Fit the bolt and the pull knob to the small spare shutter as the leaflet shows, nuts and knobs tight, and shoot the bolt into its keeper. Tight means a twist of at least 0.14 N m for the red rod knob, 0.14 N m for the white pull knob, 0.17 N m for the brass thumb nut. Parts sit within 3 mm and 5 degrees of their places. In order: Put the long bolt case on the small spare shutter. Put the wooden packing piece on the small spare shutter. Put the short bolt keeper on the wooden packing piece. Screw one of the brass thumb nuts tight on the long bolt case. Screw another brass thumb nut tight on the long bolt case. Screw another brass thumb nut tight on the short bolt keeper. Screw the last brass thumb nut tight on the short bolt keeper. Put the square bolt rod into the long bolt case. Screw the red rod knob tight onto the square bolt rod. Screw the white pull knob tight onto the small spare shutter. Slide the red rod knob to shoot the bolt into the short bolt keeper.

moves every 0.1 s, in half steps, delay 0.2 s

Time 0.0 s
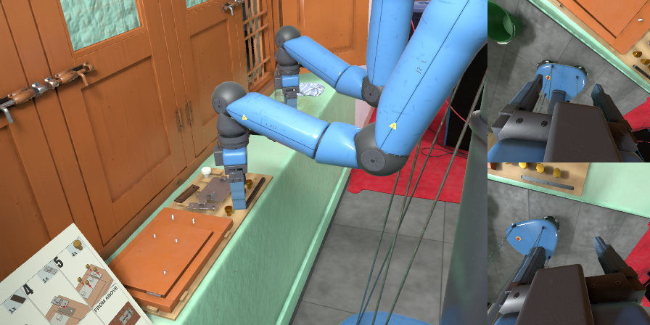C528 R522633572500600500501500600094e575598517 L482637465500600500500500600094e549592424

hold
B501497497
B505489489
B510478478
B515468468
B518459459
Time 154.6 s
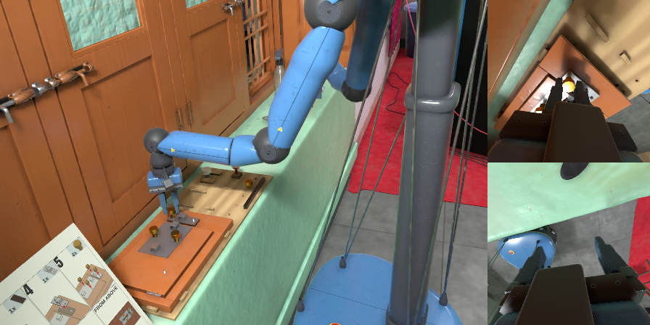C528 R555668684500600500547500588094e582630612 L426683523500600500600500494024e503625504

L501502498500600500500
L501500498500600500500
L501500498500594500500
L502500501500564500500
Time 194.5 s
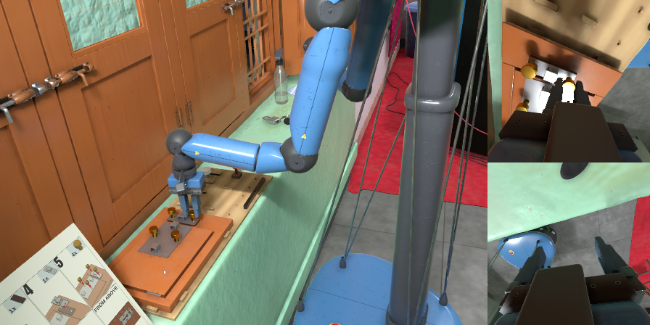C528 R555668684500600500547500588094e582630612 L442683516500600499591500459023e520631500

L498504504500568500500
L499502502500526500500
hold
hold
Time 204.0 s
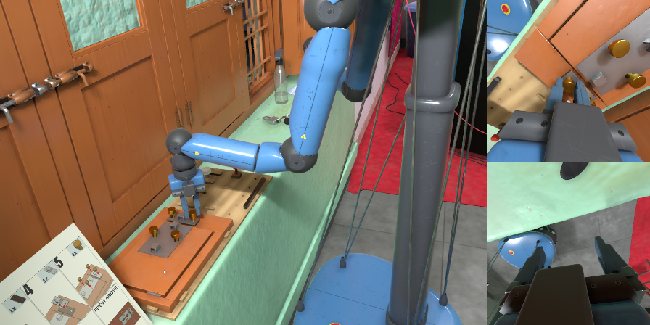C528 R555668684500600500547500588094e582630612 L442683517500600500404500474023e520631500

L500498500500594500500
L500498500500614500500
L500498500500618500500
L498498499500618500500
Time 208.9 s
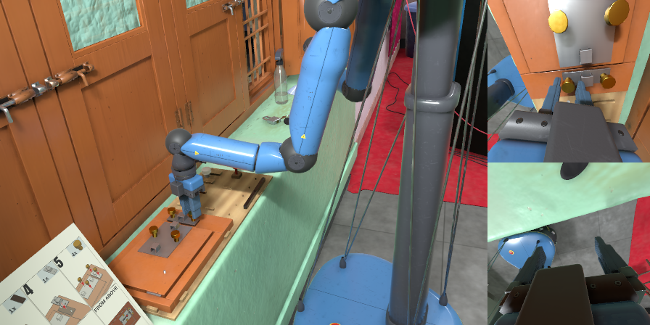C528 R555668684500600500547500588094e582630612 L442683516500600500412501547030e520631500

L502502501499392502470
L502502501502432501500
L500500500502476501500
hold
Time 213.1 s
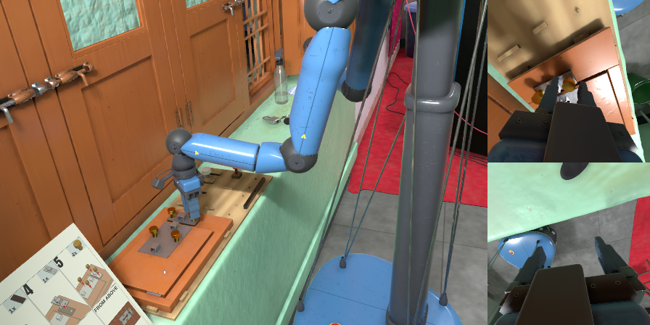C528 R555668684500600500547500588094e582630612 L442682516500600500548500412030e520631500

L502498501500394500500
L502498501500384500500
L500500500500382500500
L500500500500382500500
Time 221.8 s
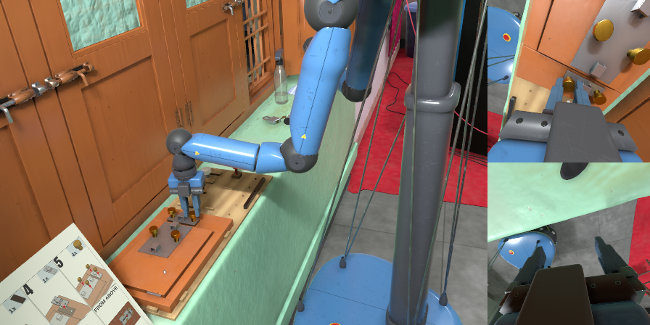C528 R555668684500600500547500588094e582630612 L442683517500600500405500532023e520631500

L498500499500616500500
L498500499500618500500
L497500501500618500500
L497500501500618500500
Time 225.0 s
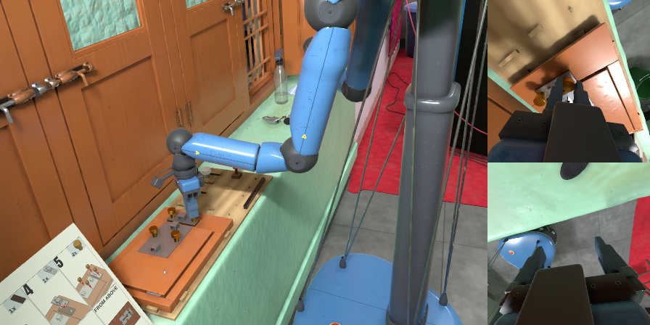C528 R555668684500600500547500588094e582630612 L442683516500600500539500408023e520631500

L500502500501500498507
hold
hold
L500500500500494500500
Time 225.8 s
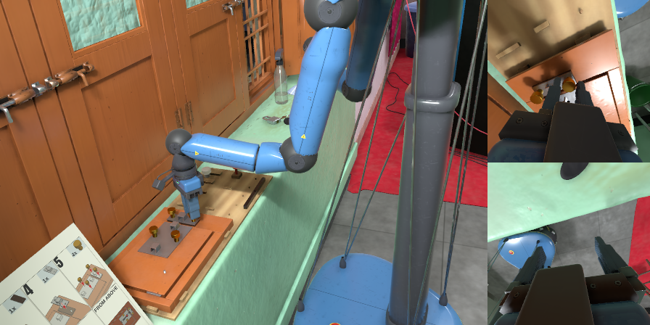C528 R555668684500600500547500588094e582630612 L442683516501600500566500425030e520631500

L500500500500396500500
L500500500500398500500
L500500500500398500500
L500500500500396500500
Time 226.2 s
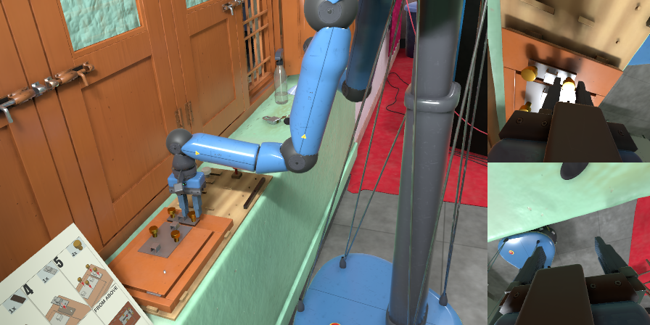C528 R555668684500600500547500588094e582630612 L442683517500600500600500494030e520631500

L500500500500396500500
L502500501500396500500
L502500501500398500500
L500500500500404500470
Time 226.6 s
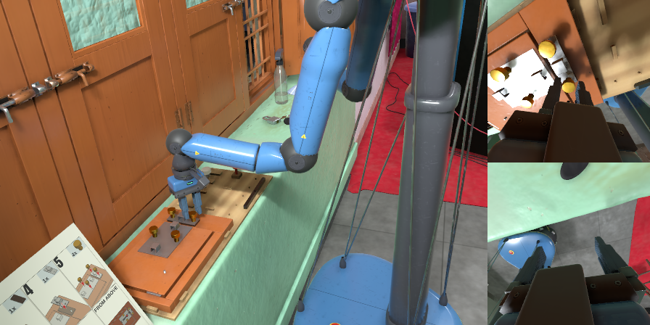C528 R555668684500600500547500588094e582630612 L442683517500600500574500567030e520631500

L500500500500440500500
hold
L500500500502498501500
hold
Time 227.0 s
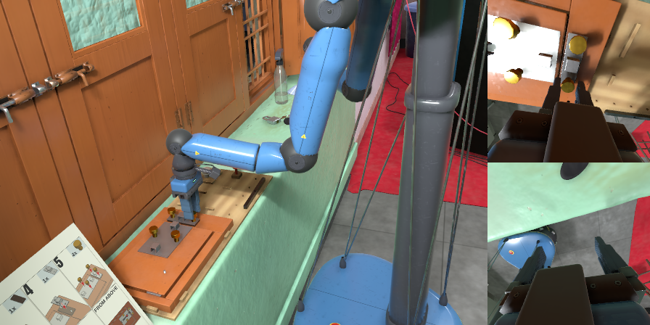C528 R555668684500600500547500588094e582630612 L442683517500600500537500593030e520631500

hold
L502500501500506500500
L502500501500542500500
L502500501501580498500
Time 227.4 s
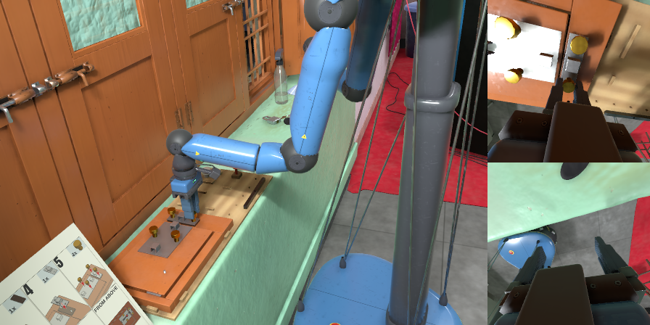C528 R555668684500600500547500588094e582630612 L442683517500600500538500592023e520631500

L500500500501598498500
L499500502500602500500
L502500501500600500500
L503500499500600500500
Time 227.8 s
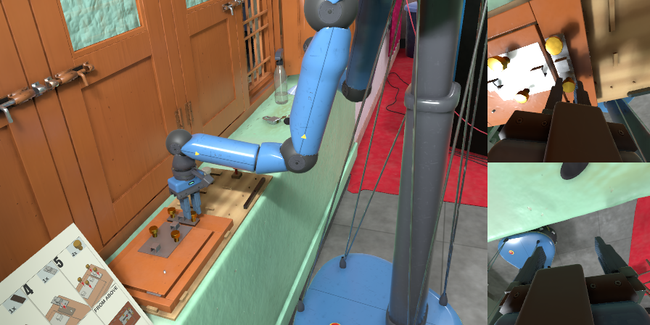C528 R555668684500600500547500588094e582630612 L442683517500600500588500548023e520631500

L500500500500600500500
L500500500500600500500
L500500500500600500500
L500500500500600500500
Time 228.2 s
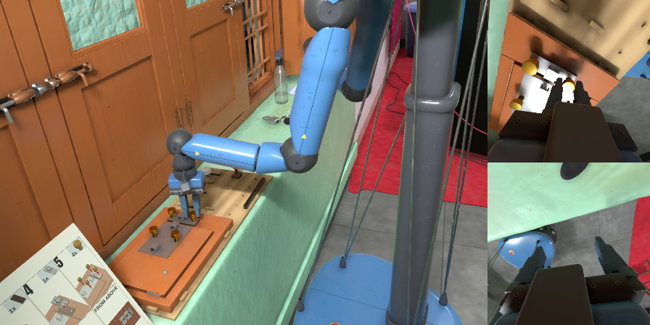C528 R555668684500600500547500588094e582630612 L442683517500600500597500475024e520631500

L500500500500600500500
L500500500500594500500
L498500499500562500500
L498500499500528500500
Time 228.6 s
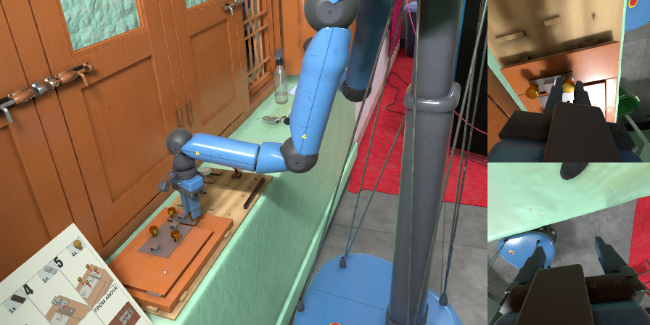C528 R555668684500600500547500588094e582630612 L442683517500600500556500417024e520631500

L497500501502510501500
hold
hold
L499500502500506500500
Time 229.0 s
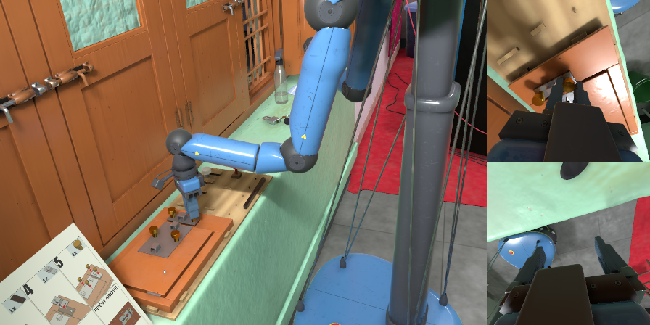C528 R555668684500600500547500588094e582630612 L442683516500600500544500410023e520631500

L499500502500512500500
L499500502500510500500
hold
hold
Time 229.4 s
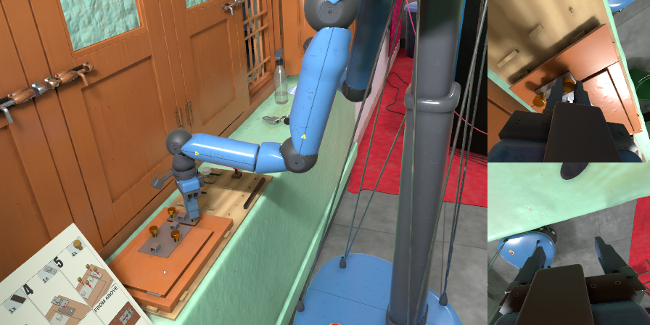C528 R555668684500600500547500588094e582630612 L442683516501600500539499408023e520631500

L499500502502508501500
L497500501502512501500
L497500501499510502500
L497500501499504502500
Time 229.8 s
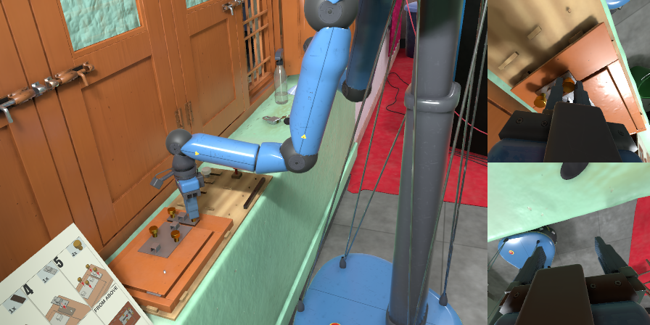C528 R555668684500600500547500588094e582630612 L442683516501600500535500406023e520631500

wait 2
L499500502500500500514
L499500502502500501507
hold
L499500502500500500500
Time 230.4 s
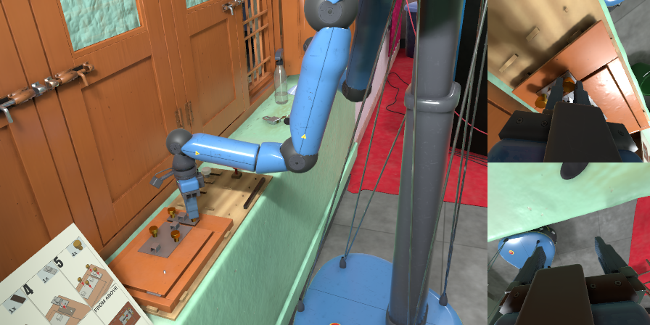C528 R555668684500600500547500588094e582630612 L442683517500600500533500406028e520631500

L500498500500474500500
L501498498500426500500
L501498498500394500500
L500498500500384500500
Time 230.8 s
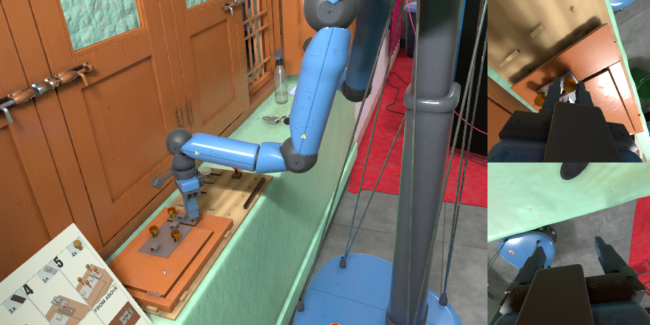C528 R555668684500600500547500588094e582630612 L442683517500600500556500417030e520631500

L500500500500384500500
L502500501500384500500
L502500501500384500500
L500498500500384500500
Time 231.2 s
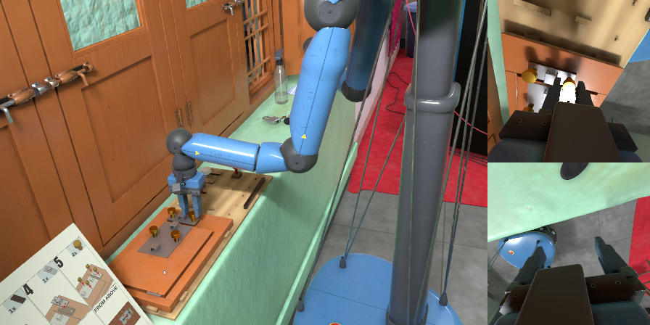C528 R555668684500600500547500588094e582630612 L442683517500600500600500491030e520631500

L500498500500384500500
L500500500500384500500
L501500498500384500500
L501500498500384500500
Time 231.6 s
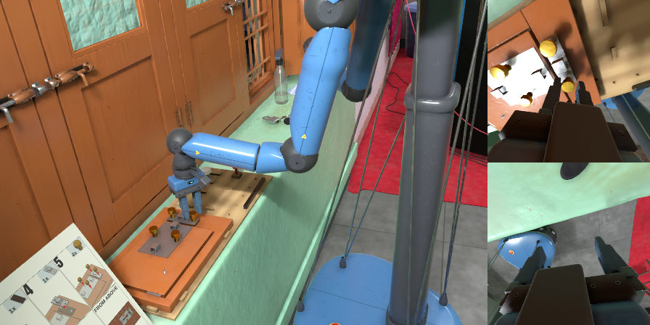C528 R555668684500600500547500588094e582630612 L442683517500600500570500571030e520631500

L500500500500382500500
L500500500502384501500
L500500500502384501500
L500500500500384500500
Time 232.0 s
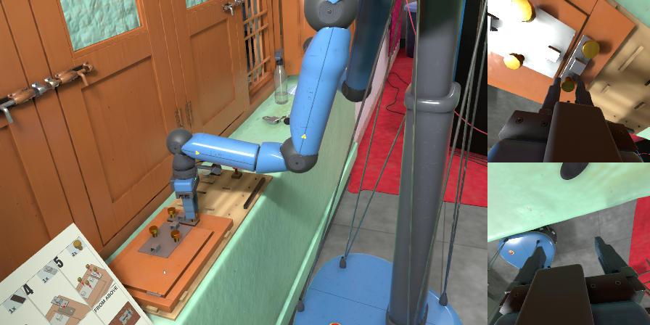C528 R555668684500600500547500588094e582630612 L442683517500600500489500599030e520631500

L500498500500384500500
L500498500500384500500
L500500500500384500500
L500502500500384500500
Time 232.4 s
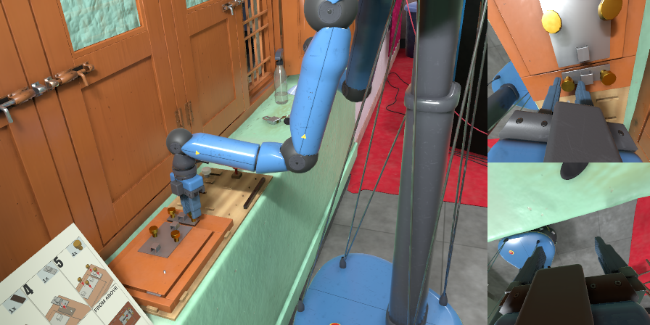C528 R555668684500600500547500588094e582630612 L442683517500600500416500554030e520631500

L500502500500410500470
L500500500500456500500
hold
hold
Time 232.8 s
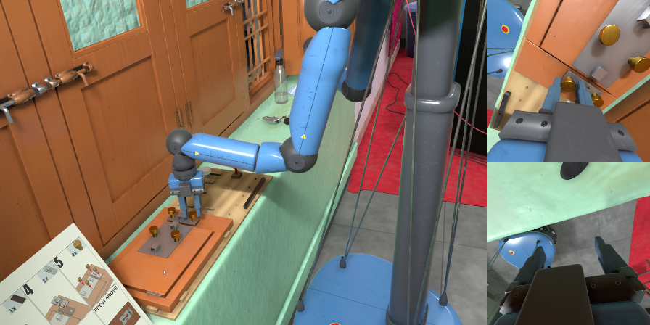C528 R555668684500600500547500588094e582630612 L442683517500600500400500494030e520631500

hold
hold
L500500500502526501500
L501500498502572501500
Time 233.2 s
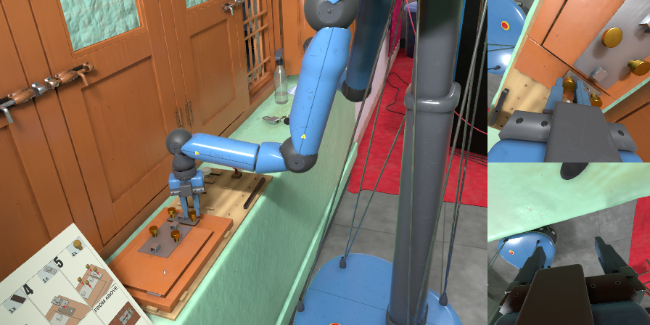C528 R555668684500600500547500588094e582630612 L442683517500600500400500494023e520631500

L501500498500602500500
L500500500500610500500
L499500502500614500500
L500500500500614500500
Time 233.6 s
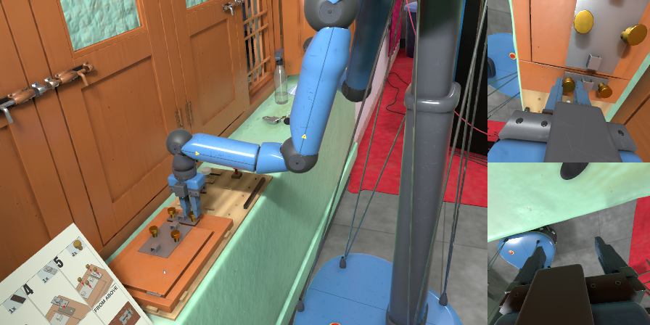C528 R555668684500600500547500588094e582630612 L442683517500600500418500557024e520631500

L500500500500614500500
L498502499500612500500
L497502501500612500500
L499502502500614500500
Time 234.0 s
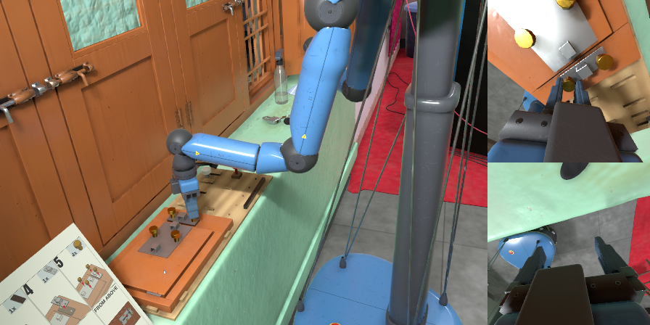C528 R555668684500600500547500588094e582630612 L442683516500600500489500599023e520631500

L502500501500614500500
L502500501500614500500
L500500500500614500500
L500500500500614500500
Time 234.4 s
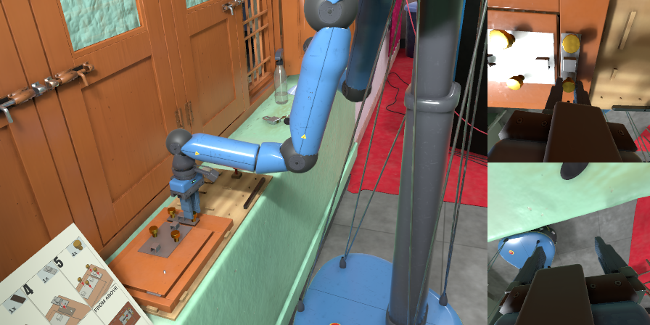C528 R555668684500600500547500588094e582630612 L442683516500600500568500573023e520631500

L500500500500612500500
L500500500500612500500
L499500497500614500500
L498500499500614500500
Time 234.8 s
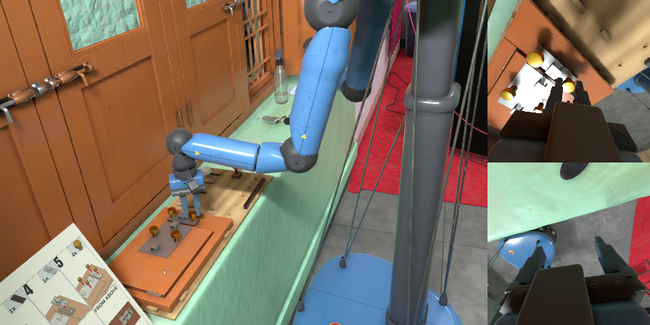C528 R555668684500600500547500588094e582630612 L442683517500600500600500497024e520631500

L498502499500614500500
L499502502500614500500
L499502502500590500500
L500502500502548501500
